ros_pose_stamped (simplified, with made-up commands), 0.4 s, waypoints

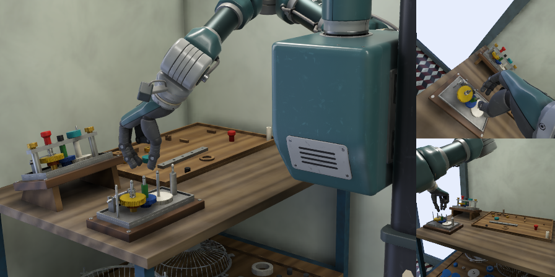R 443 68 118, 2 -6 -100, 99 14 1, 21, tips 15 29 124, 24 64 125, 6 65 125, -10 40 66, -21 39 59. Camera -471 956 518, 62 -74 -27, -77 -64 -3
pose: {position: {x: 0.4428, y: 0.0684, z: 0.1184}, orientation: {x: 0.655, y: 0.755, z: -0.018, w: 0.026}}
gripper: {position: 0.0208}
thumb: {thumb_x: 0.0151, thumb_y: 0.0287, thumb_z: 0.1243}
index: {index_x: 0.0238, index_y: 0.0645, index_z: 0.1253}
middle: {middle_x: 0.0060, middle_y: 0.0645, middle_z: 0.1252}
ring: {ring_x: -0.0098, ring_y: 0.0404, ring_z: 0.0660}
little: {little_x: -0.0210, little_y: 0.0389, little_z: 0.0595}

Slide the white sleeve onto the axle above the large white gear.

pose: {position: {x: 0.4863, y: -0.0777, z: 0.1317}, orientation: {x: 0.811, y: 0.585, z: -0.012, w: 0.020}}
gripper: {position: 0.0243}
thumb: {thumb_x: 0.0151, thumb_y: 0.0267, thumb_z: 0.1243}
index: {index_x: 0.0238, index_y: 0.0665, index_z: 0.1253}
middle: {middle_x: 0.0060, middle_y: 0.0665, middle_z: 0.1252}
ring: {ring_x: -0.0098, ring_y: 0.0402, ring_z: 0.0653}
little: {little_x: -0.0208, little_y: 0.0388, little_z: 0.0595}
